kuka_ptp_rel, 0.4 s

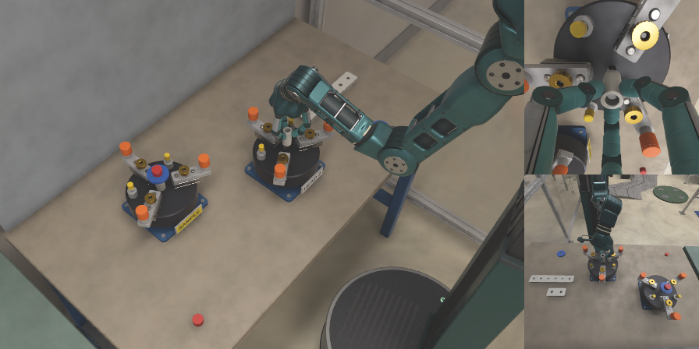R joints -1 15 103 -26 -87 -143, 502 -42 162, 0 0 -100, -75 67 0, 18, tips 0 -17 152, 16 9 152, -15 8 152. Torso joints 807. Camera 121 824 1221, 28 -53 -80, -88 -47 1

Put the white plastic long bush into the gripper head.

PTP_REL {A1 -0.07, A2 -0.58, A3 -1.43, A4 -0.11, A5 1.78, A6 0.93}
GRIP(3.4)
